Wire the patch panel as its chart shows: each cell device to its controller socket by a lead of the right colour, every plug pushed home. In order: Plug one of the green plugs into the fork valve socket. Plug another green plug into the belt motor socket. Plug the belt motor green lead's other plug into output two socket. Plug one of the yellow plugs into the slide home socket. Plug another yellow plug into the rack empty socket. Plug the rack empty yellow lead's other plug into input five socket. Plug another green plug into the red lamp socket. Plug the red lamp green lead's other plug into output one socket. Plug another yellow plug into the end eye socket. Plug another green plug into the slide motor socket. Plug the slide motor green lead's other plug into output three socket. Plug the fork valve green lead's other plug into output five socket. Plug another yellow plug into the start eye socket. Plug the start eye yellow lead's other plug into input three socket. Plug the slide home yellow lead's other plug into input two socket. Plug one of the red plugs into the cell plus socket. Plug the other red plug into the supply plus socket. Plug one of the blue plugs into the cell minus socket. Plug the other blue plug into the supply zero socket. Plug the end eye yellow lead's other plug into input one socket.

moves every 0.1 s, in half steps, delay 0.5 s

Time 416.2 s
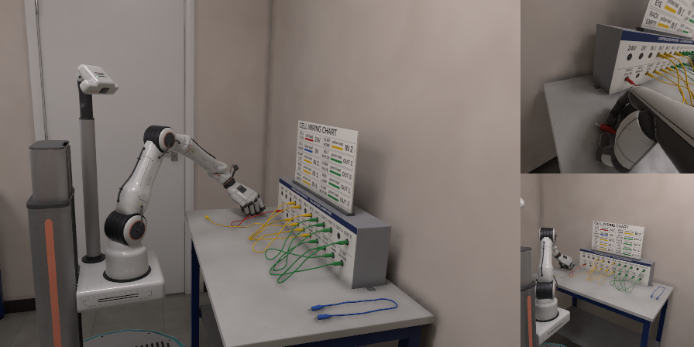C512 R497648697524590535582500443009t525545654i525588656m509562605r486557594l469555584e404548610

hold
Rt499503501i500496501
Rt500502501i501496501
Rt500503500i501495500
Rt500503500i501495500
Rt500499500i500499500
Rt500507497i501493496m500500498r500500498l501501499
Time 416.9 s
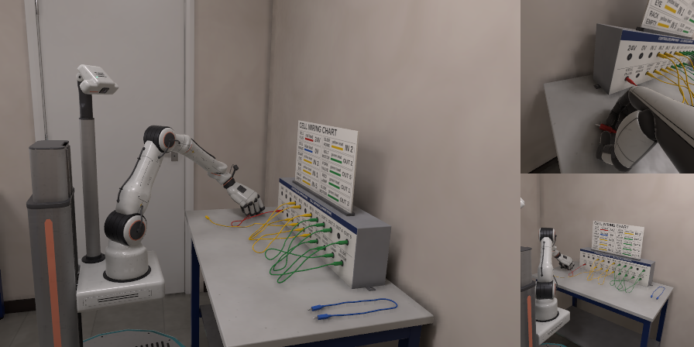C512 R497648698524590535582500443004t525548654i525584656m509562605r486557594l469555584e404548610

Rt501515493i502485491m500499495r500500496l501501496
Rt502521490i504480488r500500496
Rm500500495r500500496l501501496
Rm500500495r500500496l501501497
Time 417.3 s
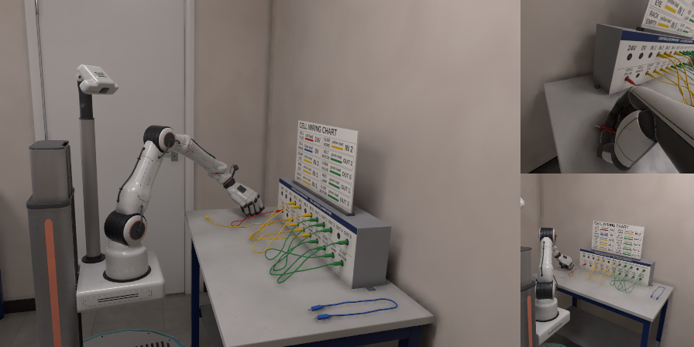C512 R497648697524590535582500443000t525550654i526580657m509562605r486557594l469555584e404548610

Rt503521490m500500496r500501496l501501497
Rm500500496r500501496l500501497
R500498496m500500496r500501496l500501497
R500488496m500500496r500501496l500501497
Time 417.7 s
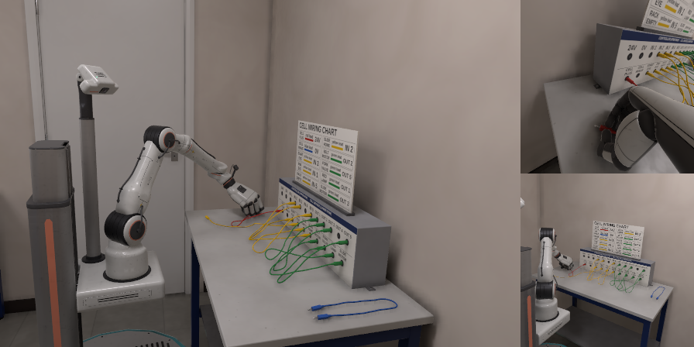C512 R497648698524590535582500443000t525551654i526577655m509561600r486557590l470556581e404548610

R500474496i504481489m500501496r499501496l500501497
R501448493502506499500t501517492i503484491m500501497l500501497
R504428486502512499500t501513494i502488494m500501497r500501497l500501497
R507416478504522495500t501510495i501490495m500502497r500502498l500501498
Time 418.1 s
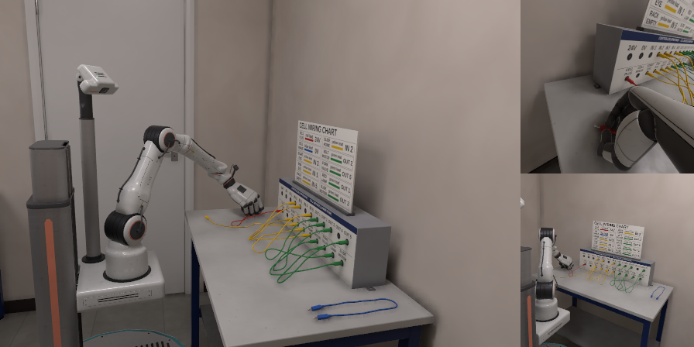C512 R497648698524591535582500443000t525552654i526577655m509562595r486558585l470558576e404548610

R506418469506532494500t501513494i500488494m500502499
R510428463508536494500t502515493i503486492m500501500r499502500
R515442456507536492500t502517491i503484490l500500501
R521458446504538491500t502519490i502482489
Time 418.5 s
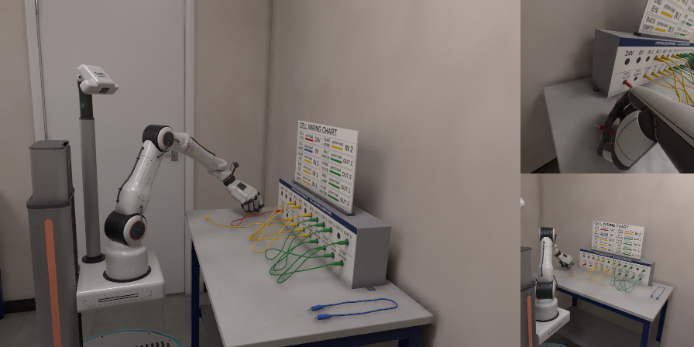C512 R498640696526590535580500440000t525552655i529577656m509563590r486559580l469559572e402546607

R522466440504538491500t502521489i502480488
R525470437504536491500m500500501l501499500
R529468435504536491500
R539476445504532491500
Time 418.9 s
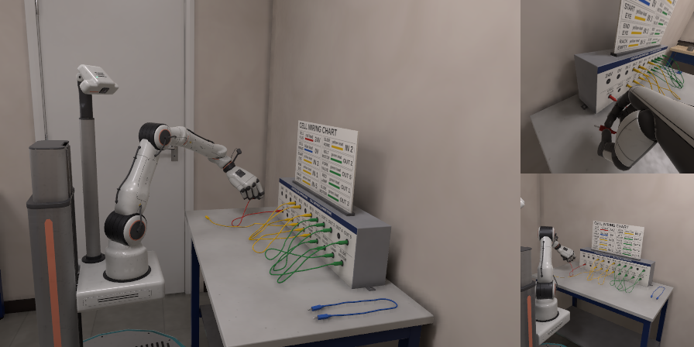C512 R500624689537587532564501423000t525552655i529577657m509565588r486561579l469560571e401545605

R548488463501526493500
R541502483500516496500
R526510497
R513508500
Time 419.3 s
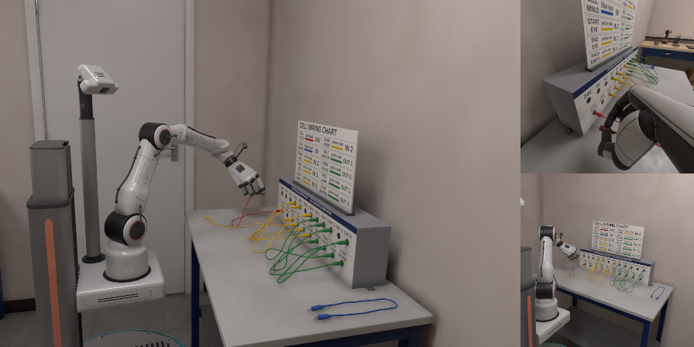C512 R506616676550583524541501409000t524552655i527577657m509564589r485561579l468560572e402545604

R506504499t503519490i504482488
R502500499t502514492i503486491m500500499r500501499l500501499
Rt501510495i502490494m500500498r500501498
Rt501509496i501491495m500500499r500501499
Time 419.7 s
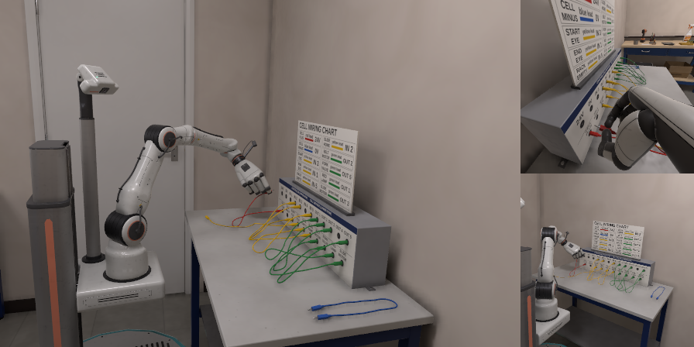C512 R515614670557581517526501404000t524552655i527577657m509565589r485561579l469559572e407548608

Rl501500501
Rm500500501l501499501
hold
hold
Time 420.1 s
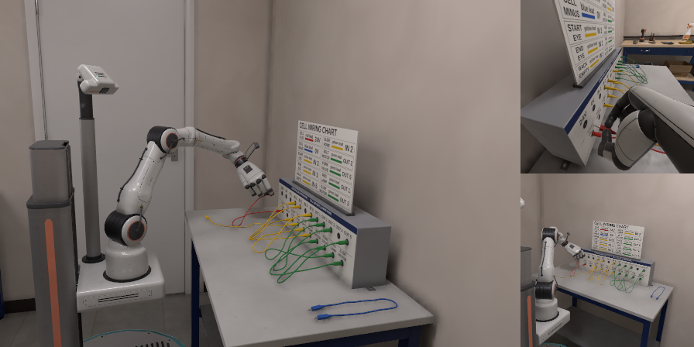C512 R517616670557581516526501403000t525552655i529577657m509565588r485561579l468560571e408549608

hold
R500498496
hold
hold
hold
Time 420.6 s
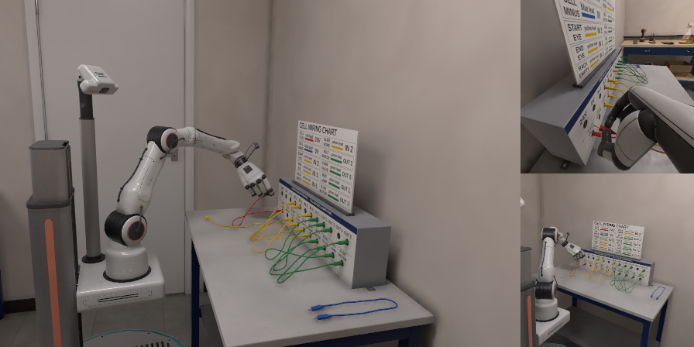C512 R517616670557580516526501404000t525552655i527577657m509565588r486562579l468560572e407549608

R504496498497502511500
R508494498493504522500
R509496500494504523500t501512494i502489493r500499501
R509496500493502522500t501514493i502487492
R509494500495502521500t501516492i503485491
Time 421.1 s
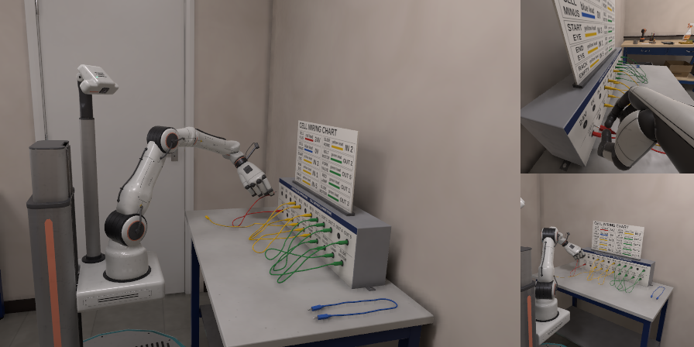C512 R517616670557580516526501404000t524552655i527577657m509565588r486562579l468560572e407548608

R509496500496502518500t502518491i504483490
R508496498495502516500t502520490i504481488
R506496499496502514500t502521489i504480487
R507498501
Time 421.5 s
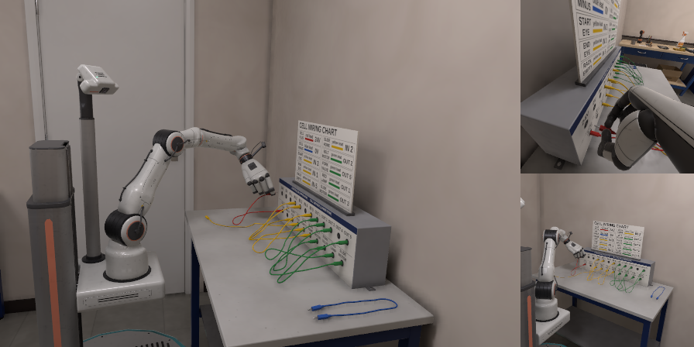C512 R518616670543590511524500403000t524552655i526577657m509565588r486561579l468559572e414553613

R510498502t502519490i504482488r500501499
R509498500t501514493i503485491m500500499
R508498498t500510495i502489494r499501498l500501499
R506498499t500509495i500491494
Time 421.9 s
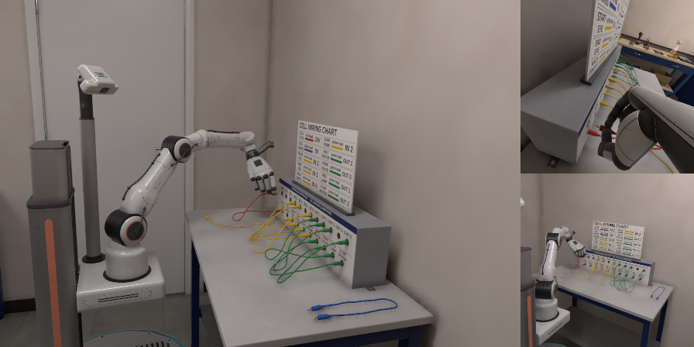C512 R519615670531595507522500402000t524552655i526577657m509565588r486561579l468559572e420560618

R504498500i497492495r499500500l501500500
R504498500i500491495m500500501r500500501
R506498499
R507498501
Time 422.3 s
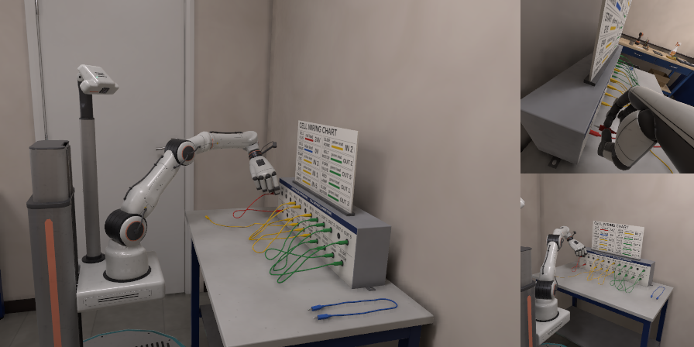C512 R521615670531595507522500402000t524552655i531577657m509565588r486562579l468560571e422562619

R507498501
hold
Rt502511495i502488493l501500501
Rt503513494i503486492
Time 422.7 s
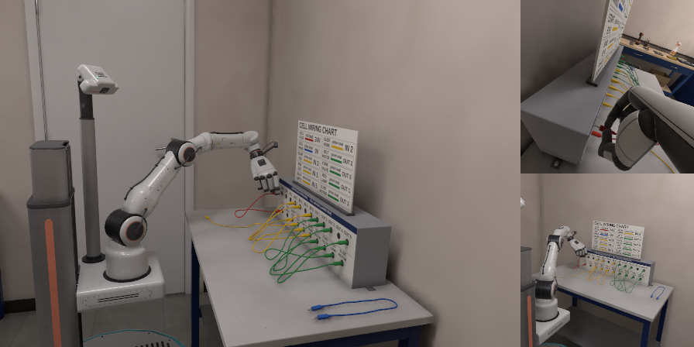C512 R523615671531595507522500402000t523552655i526577657m509564588r485562579l468560571e423563620

R501496497t503516492i503485490
Rt504518491i504483489
Rt503519490i501481487
Rt504520489i500480486
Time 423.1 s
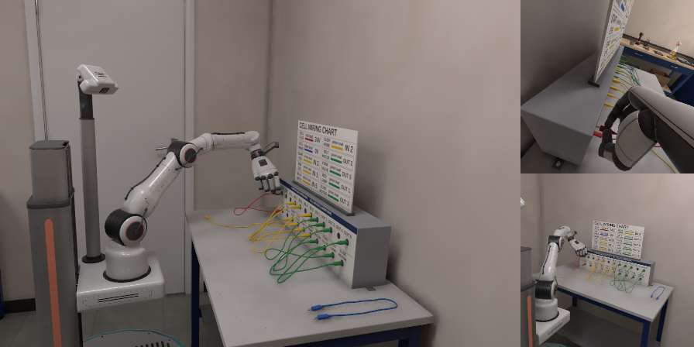C512 R523616671531595507522500402000t523552654i526577657m509564588r485562579l469560572e423564621

R503496496500502500500i504480487
R507496501500504500500
R510496502500506500500
R512498501500506500500
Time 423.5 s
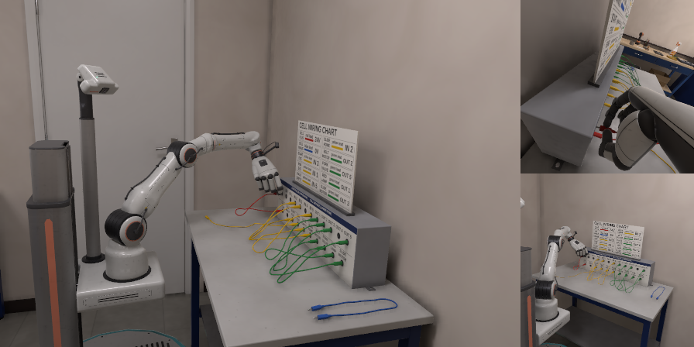C512 R523615671531595507522500402000t522553654i527577657m509565588r485562579l469560572e424564621

R512498501
R513498500
R513498500499502498500
R514498501
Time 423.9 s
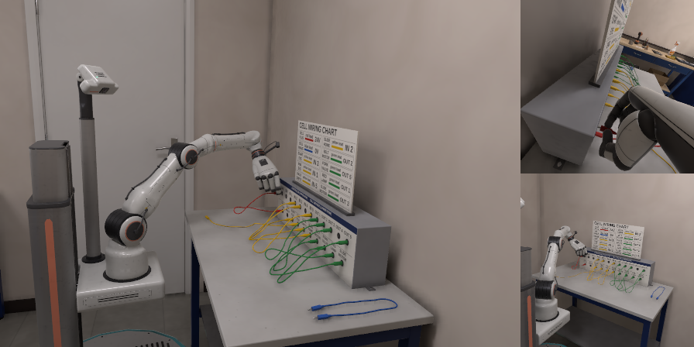C512 R524615672531595506520500402000t522553654i526577657m509565588r485562579l469560572e425567622

R513498502500500500500
hold
hold
hold
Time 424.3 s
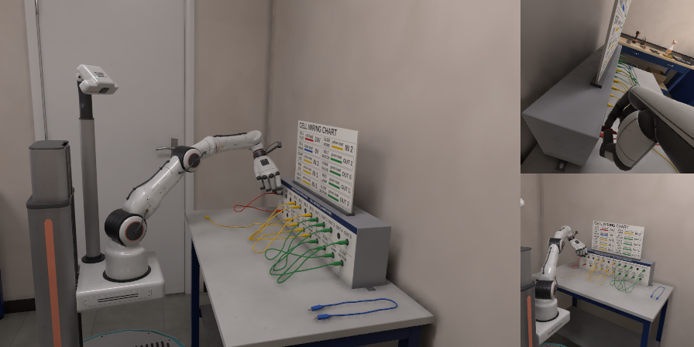C512 R525615672531595505517500402000t520553654i526578657m509565588r485562579l469560572e427570624

hold
Rt506516492i503483490
R501498497t502506497i501493496
R501496497t499499500i498500500l500500501
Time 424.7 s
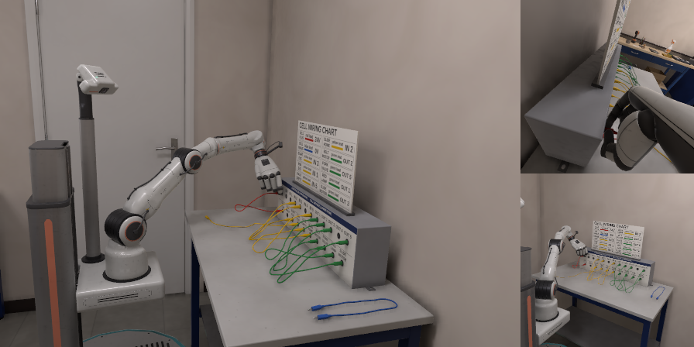C512 R526615673531595505517500401000t519553654i526578657m509565588r485562579l469560572e428571625

R498494496t500498500i496501500l500500501
R490498494500496500500t500498500i499502500l501500500
R480498493501494497500t500498500i499503500l501500500
R475498491501492497500t501495500i499506499m500499502r500499501l501499501
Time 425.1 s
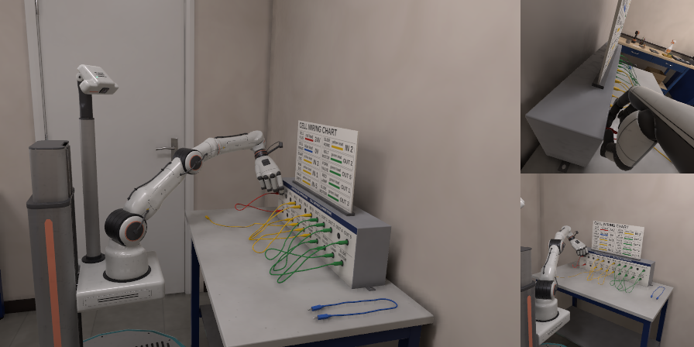C512 R527616672531595505517500401000t520554654i531578658m509565588r485562579l469560572e428571625

R474498489501492497500t503493500i499507499m500499508r500497504l501497504
R478498489501494497500t504496500m500499508r501495506l502496506
R482498492502496499500t503500501m499500508r500498508l501498507
R488498495500496500500m499499508r500499505
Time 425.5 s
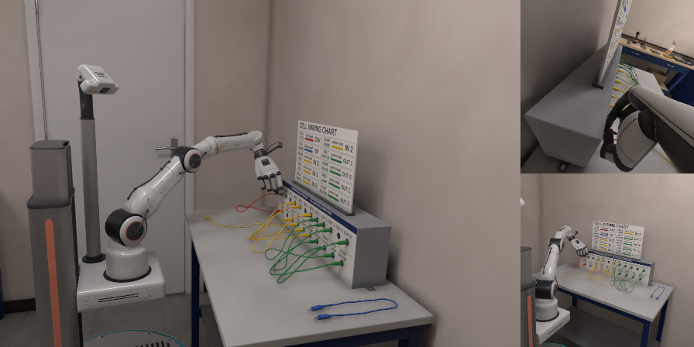C512 R526615672531595506519500402000t519551654i526580658m509565588r485562579l468560572e427570624

R494498497m500498506r500500503l500500502
Rt501500500i500499500m500499505r500500503l501500502
R498498496r500500503l501500502
Rr500500503l500500503
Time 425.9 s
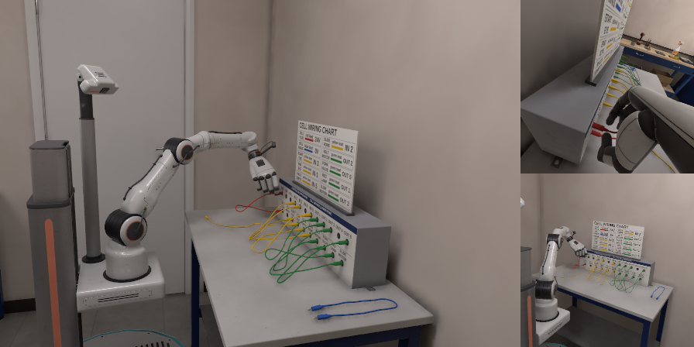C512 R520616671533594508524500403009t523546654i525587657m509563597r486557586l470556579e420559618

Rr500500503l500500502
R498496496t500499500i500501500
R495490496l501500501
R494480492t500499500
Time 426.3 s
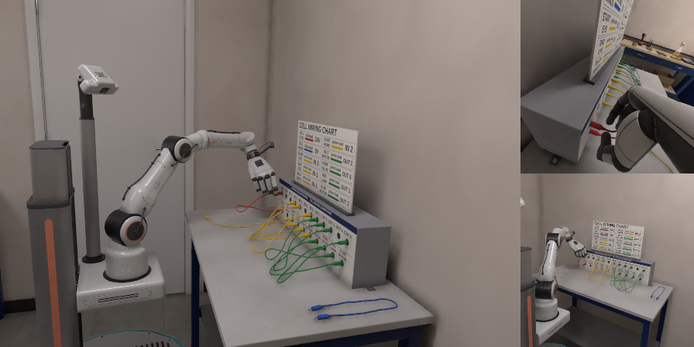C512 R520616670533594508525500403007t524546655i525588657m509561604r486557591l470556582e419558617

R490468481m500500501
R489460463502498499500
R493460436502496499500
R498464412500496500500
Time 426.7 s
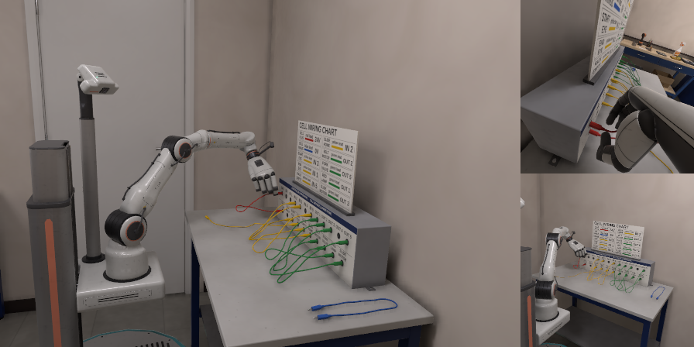C512 R519615670533594508525500403008t524546655i525588657m509561605r486557594l470556584e419558617

R504472398500494500500
R506480392498492501500
R508484392498492501500
R509486393500492500500
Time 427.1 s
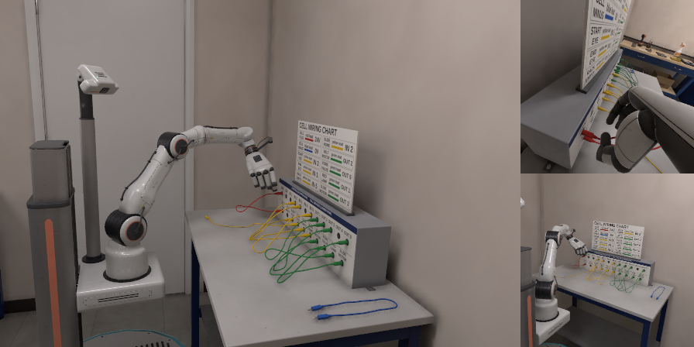C512 R518608662533594509527500404009t524545655i525589657m509561605r486557594l470556585e414552609

R509490393500492500500
R509492391498492501500
R510492392498492501500
R510492392497490499500
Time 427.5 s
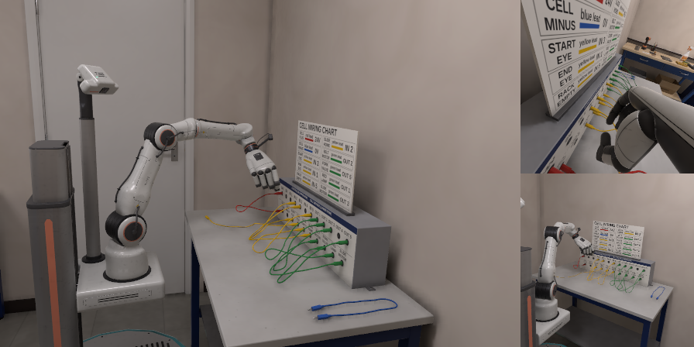C512 R519603639532594512533500406009t524545655i525589657m509561605r486557594l470556585e405543593

R509494391497490499500
R509496389499490498500
R510498392499490498500
R510498392497490499500
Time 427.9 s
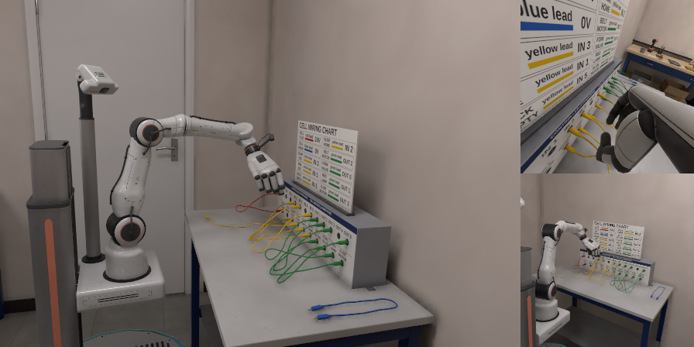C512 R522602616531594515540501408009t524545655i525589657m509561605r486557594l470556585e396538581

R512498391497490499500
R510498392499490498500
R510498392499490498500
R511498390497488499500
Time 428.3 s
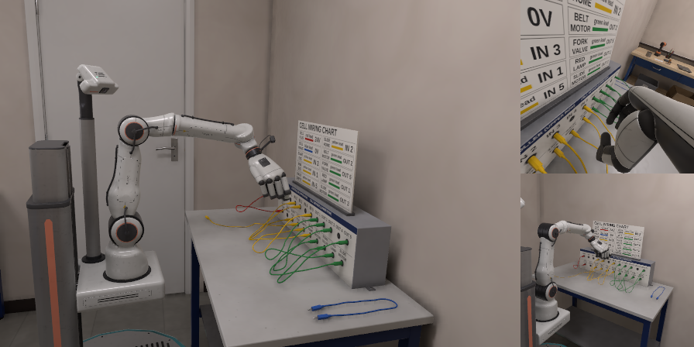C512 R524601593530594517548501412009t524545655i525589657m509561605r486557594l470556585e388537574

R510498392497488499500
R511498397499490498500
R512500400499492498500
R512502403497492499500
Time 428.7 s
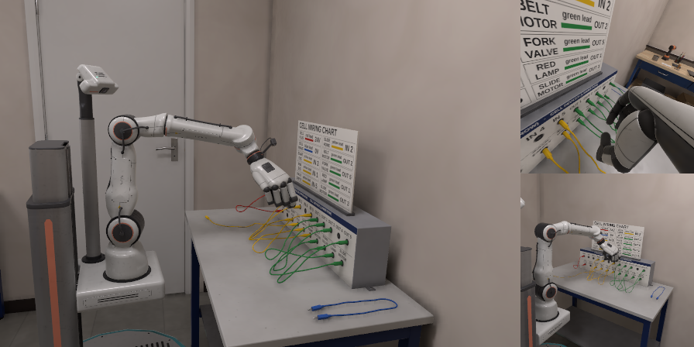C512 R527601569528594520556501417009t524545655i525589657m509561605r486557594l470556585e383537572

R509504407497490499500
R509510407499490498500
R511518406499492498500
R511524406499492498500
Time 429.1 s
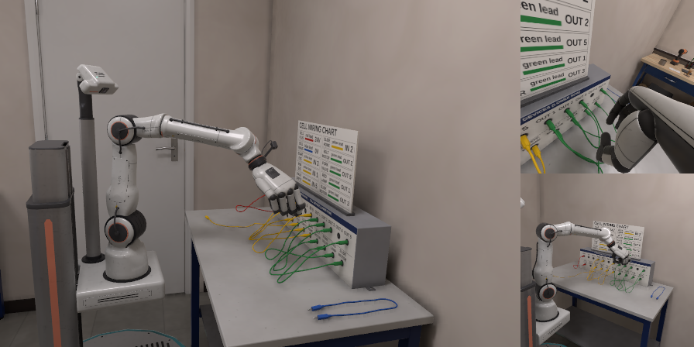C512 R529601546526594523563501423009t524545655i525589657m509561605r486557594l470556585e386537572

R510532408499492498500
R508540409499492498500
R508548409499492498500
R509554407499490498500
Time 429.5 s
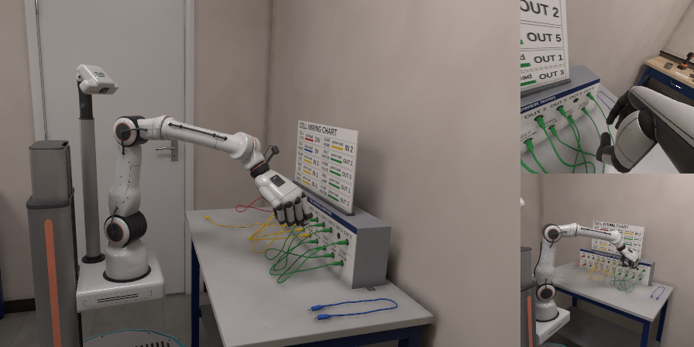C512 R531604526524594524569501428009t524545655i525589657m509561605r486557594l470556585e393538568

R511556410499492498500
R510558413499494498500
R509558416499494498500
R509560420499494498500
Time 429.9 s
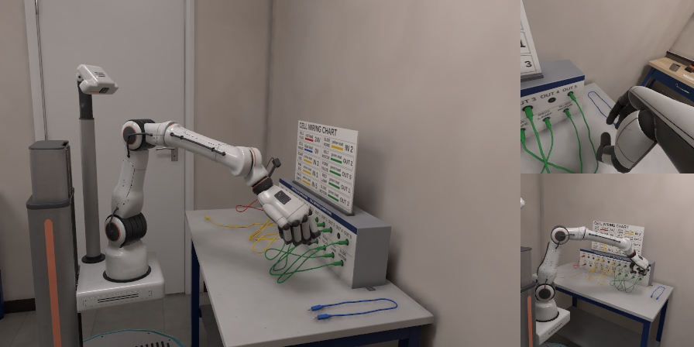C512 R534612506522594526574501433009t524545655i525589657m509561605r486557594l470556585e403540560

R512554437499494498500
R511544460
R507530480
R506518494
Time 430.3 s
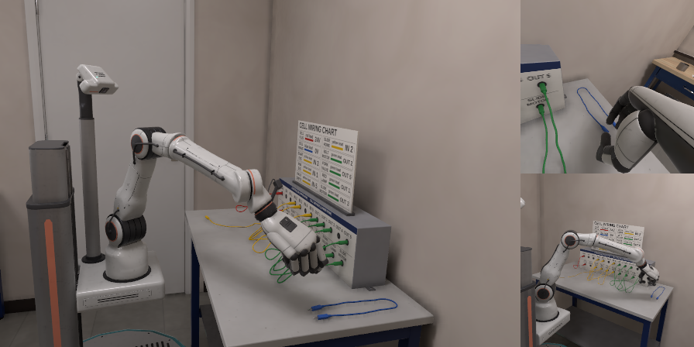C512 R536625486521594527579501438009t524545655i525589657m509561605r486557594l470556585e413546547

R504510500
R501506502
hold
R499498503
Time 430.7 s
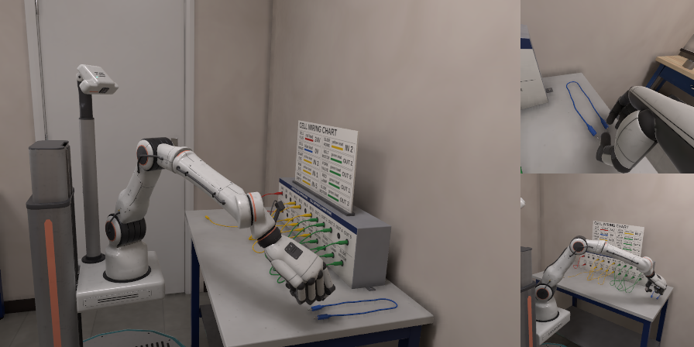C512 R538635476520594528581501441009t524545655i525589657m509561605r486557594l470556585e420552539

hold
hold
hold
hold
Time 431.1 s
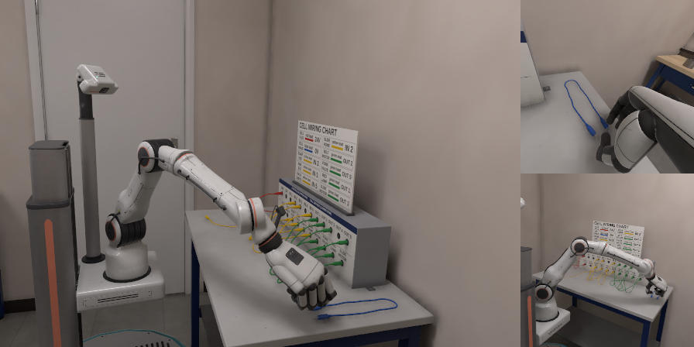C512 R539637475520594528580500440009t524545655i525589657m509561605r486557594l470556585e420553539

R499498503
R498498505
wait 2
R498498501500498500500
hold
R502502504
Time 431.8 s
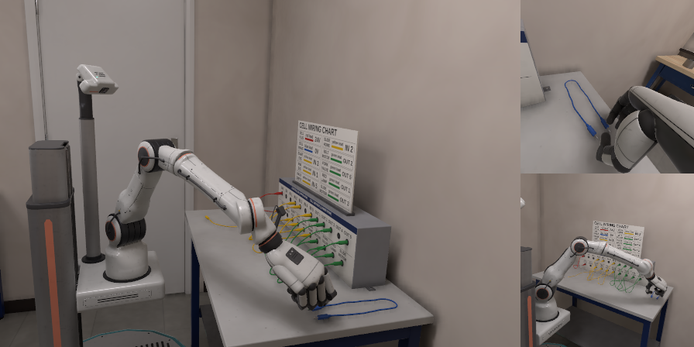C512 R539637476520594528580500440009t524545655i525589657m509561605r486557594l470556585e420553539

R508508511
R518520520
R524534528
R521538527
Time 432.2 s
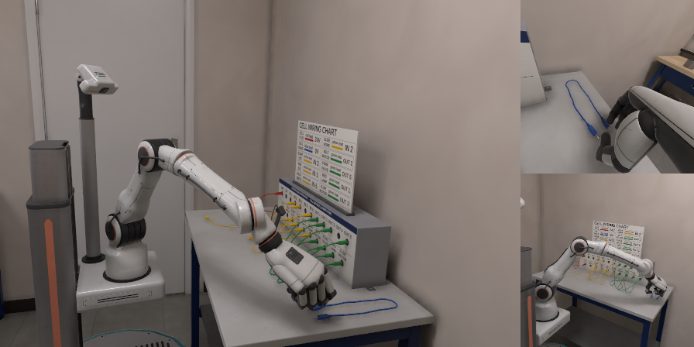C512 R539637476520594528581500441009t524545655i525589657m509561605r486557594l470556585e420553539

R514534518
R506526511
R501520506
R499510503
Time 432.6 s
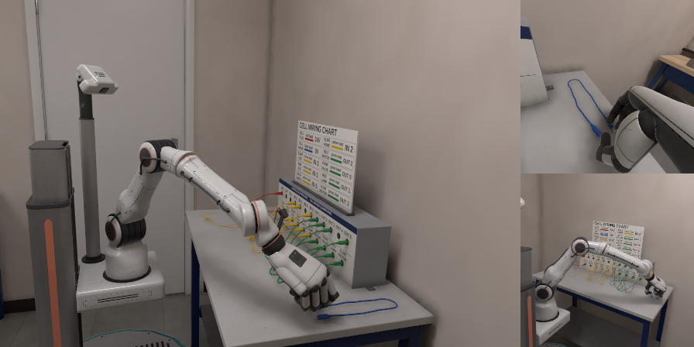C512 R542641480520594528581500441009t524545655i525589657m509561605r486557594l470556585e423554540

hold
hold
Rt500502500i500497500
R498502501t500504500i500495500
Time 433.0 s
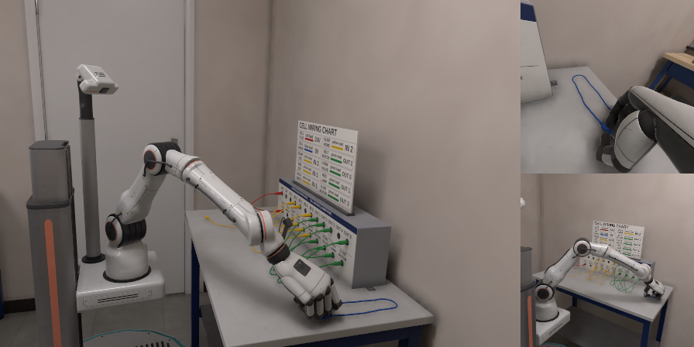C512 R545648482520594528581500441009t524545655i525589657m509561605r486557594l470556585e424555539

Rt500504500
Rt500503500i501495500
Rt500503500i501495500
Rt500501499i500497499
Rt501509496i501492495m500500496r500500496l500500497
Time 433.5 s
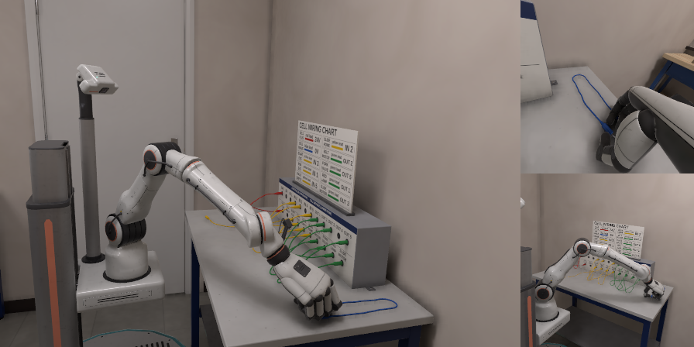C512 R545648482520594528581500441007t524546654i525587656m509561605r486557594l470556585e425555539

Rt502516492i503485491m500499495l501500496
Rt502516492m500500495r500500496
Rt502512495i502488494m500500495r500500496l501501496
Rt502508498i501492497m500500495r500500496
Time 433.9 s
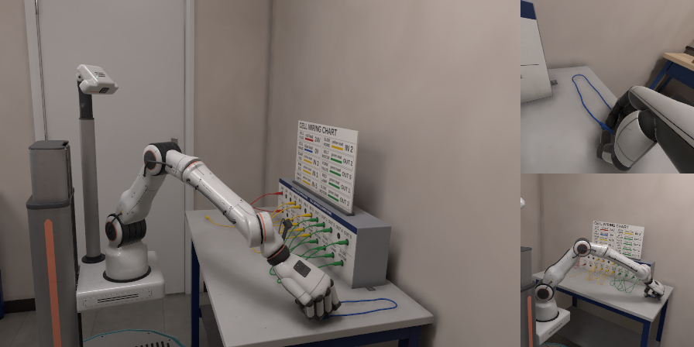C512 R545648482520594528581500441000t525550654i526581657m509561605r486557594l470556585e425555539

Rm500500496r500501496l500501497
R498498501t502510496i501490495m500500496r500501496l500501497
Rt503512495i502488494m500500496r500501496l500501497
R498498501t503515493i503485492m500500496r499501496l500501497
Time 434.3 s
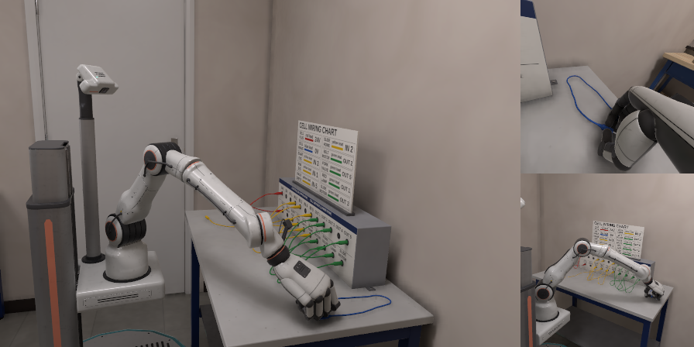C512 R545648482520594528581500441000t524553652i527579655m509561600r486557589l470556581e425555539

R498488501t503517492i503484491m500501497r499501497l500501497
R496474502t504518491i503483490m500502498r499502498
R485454501500496500500t504514493i503487492m500502498r500502498l500501498
R469442501500492500500t503510495i502491495m500501497r500502497l500501498
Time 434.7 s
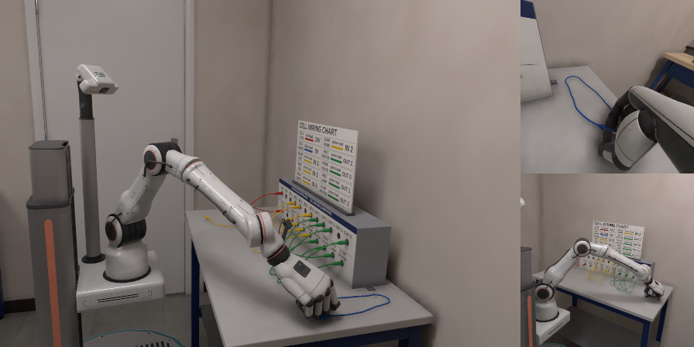C512 R545648482520594528581500441000t524553653i526579655m509561594r486558584l470557576e425555539

R448446501500486500500t502508497i501493497m500502498
R430458501500480500500t502510495i501491495m500501499r499501499
R423472500500476500500t503512494i502489494m500500501l500500501
R421484501503474501500t503514493i503487493
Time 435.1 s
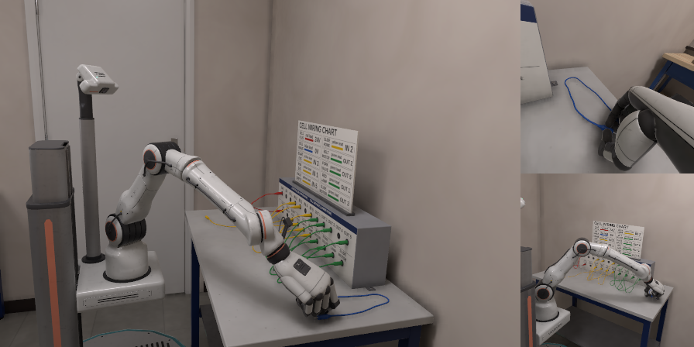C512 R544645483520594528581500441000t524553653i526578655m509563590r486560580l469559573e423554540

R421498501503474501500t503516492i503486491r500501500
R420504502503474501500t504518491i503484490
R418514503503474501500
R421526501502474504500t504520490i504482490
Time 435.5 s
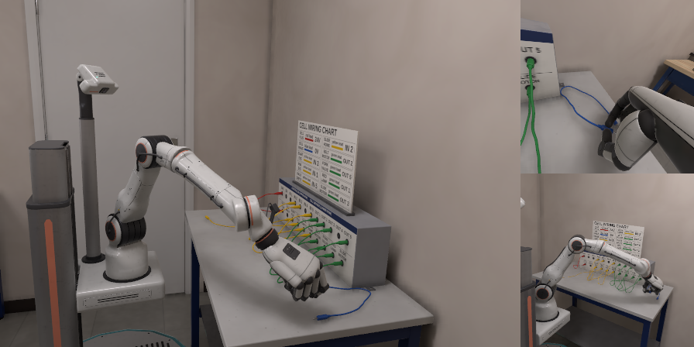C512 R532635482517594529587499451000t524553653i526578656m509565588r486561578l469560571e414548542

R435544501502478504500
R454554502503482501500
R474546503
R490528503
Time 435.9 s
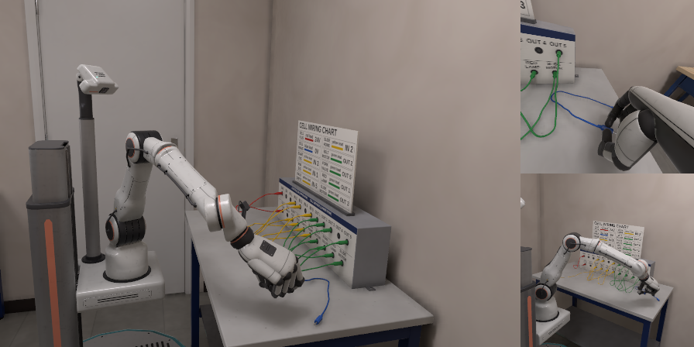C512 R514634483512594532595499468000t524553653i526578656m509564589r486561579l468560572e407546542

R496514502
R498510501t504516492i503485492l501500500
Rt503512494i502489494m500501498r500501499l501500499
Rt503509496i502492496m500501499
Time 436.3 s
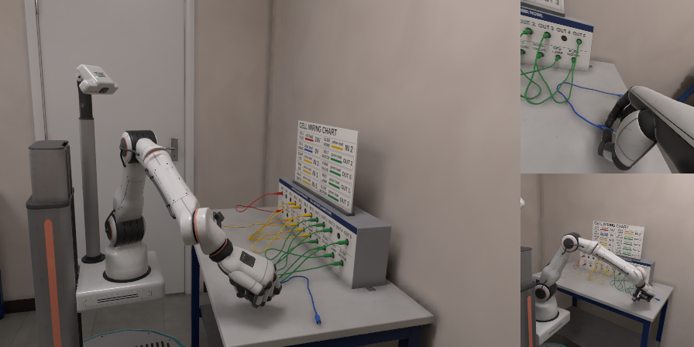C512 R502644483507594533598499483000t524553654i526578656m509564589r486561579l468560572e407547539

hold
Rm500499501l501500501
Rt502507497i501494497l500500501
Rt501502499i500498499m500501500
